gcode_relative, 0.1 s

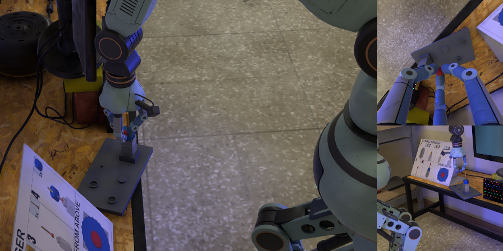R 459 -45 153, 1 0 -100, 83 56 1, 6, tips 0 -12 146, 9 5 146, -9 5 146. Camera 87 908 1102, 17 -72 -67, -97 -25 2

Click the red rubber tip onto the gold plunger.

G91 G1 X4.1 Y-15.3 Z8.2 A0.0 B0.0 C0.0 S0.0
